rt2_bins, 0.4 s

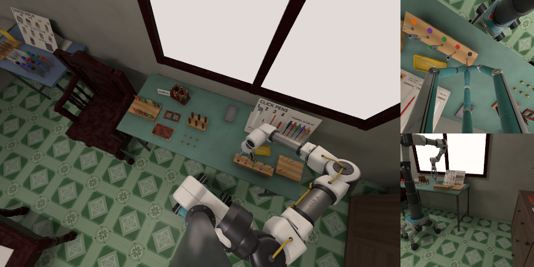R 417 -1 927, 0 1 -100, -29 96 0, 1, tips 0 -8 199, 6 3 199, -6 3 199. Base. Head 39 69. Camera 19 30 2040, 28 23 -93, 63 -78 0

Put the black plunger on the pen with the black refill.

0 129 129 126 127 127 155 255 128 128 128 128 128 128 128 128 128 128 128 128 128 128
